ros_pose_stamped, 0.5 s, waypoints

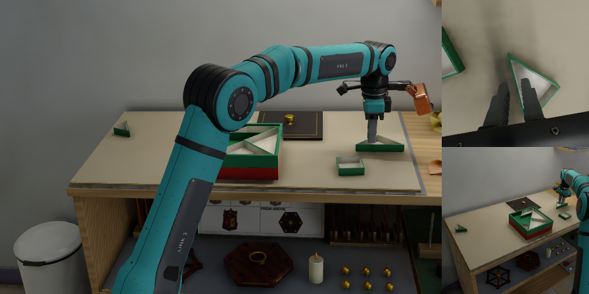R 867 -313 859, 0 0 -100, 96 29 0, 18. Camera -607 -611 1556, 80 42 -43, 43 -90 -6
pose: {position: {x: 0.8672, y: -0.3132, z: 0.8585}, orientation: {x: -0.597, y: -0.802, z: 0.000, w: 0.000}}
gripper: {position: 0.0178}

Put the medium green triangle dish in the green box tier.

pose: {position: {x: 0.8699, y: -0.3141, z: 0.8365}, orientation: {x: -0.597, y: -0.802, z: -0.001, w: 0.001}}
